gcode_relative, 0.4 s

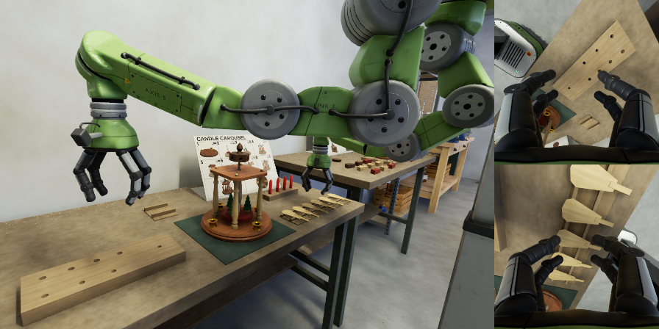R 422 -242 849, -1 0 -100, -95 -32 1, 46, tips 18 -31 147, 18 31 146, -18 31 146, -18 -31 146. L 430 504 980, 0 0 -100, 74 67 0, 63, tips 19 39 146, 18 -39 147, -18 -39 147, -18 38 146. Base. Camera -91 635 1160, 71 -67 -22, -68 -74 5

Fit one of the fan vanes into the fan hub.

T1 G91 G1 X10.6 Y58.1 Z-12.9 A-0.1 B-0.3 C28.6 S46.9
T2 G91 G1 X0.1 Y0.3 Z-0.2 A0.0 B0.0 C0.0 S62.4
